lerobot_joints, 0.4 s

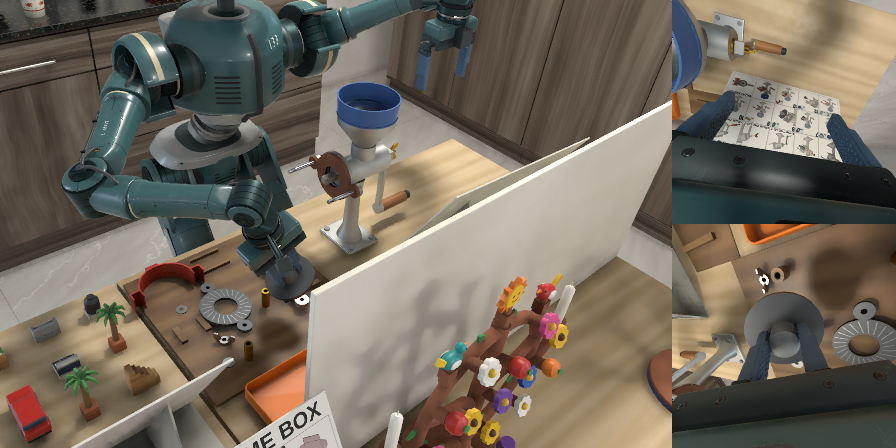R joints 73 43 -65 83 -86 88 38, 530 -192 906, 0 38 -92, 0 -92 -38, 32. L joints 128 47 -97 88 116 -111 44, 441 264 1150, 0 0 -100, 0 100 0, 110. Torso joints 330. Base. Camera 1192 -697 1682, -58 54 -62, 64 77 7
{"right_j1.pos": 73.0, "right_j2.pos": 43.4, "right_j3.pos": -64.9, "right_j4.pos": 83.4, "right_j5.pos": -85.8, "right_j6.pos": 88.0, "right_j7.pos": 37.6, "right_grip.pos": 29, "left_j1.pos": 127.9, "left_j2.pos": 47.3, "left_j3.pos": -97.2, "left_j4.pos": 88.1, "left_j5.pos": 115.7, "left_j6.pos": -111.3, "left_j7.pos": 44.1, "left_grip.pos": 100, "t1.pos": 329.9, "forward.pos": 0.0, "left.pos": 0.0, "turn_left.pos": 0.0}

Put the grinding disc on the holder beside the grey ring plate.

{"right_j1.pos": 76.7, "right_j2.pos": 33.5, "right_j3.pos": -76.3, "right_j4.pos": 70.4, "right_j5.pos": -102.1, "right_j6.pos": 92.4, "right_j7.pos": 35.3, "right_grip.pos": 0, "left_j1.pos": 127.9, "left_j2.pos": 47.4, "left_j3.pos": -97.2, "left_j4.pos": 88.2, "left_j5.pos": 115.7, "left_j6.pos": -111.3, "left_j7.pos": 44.1, "left_grip.pos": 100, "t1.pos": 330.1, "forward.pos": -0.1, "left.pos": 0.0, "turn_left.pos": 0.0}
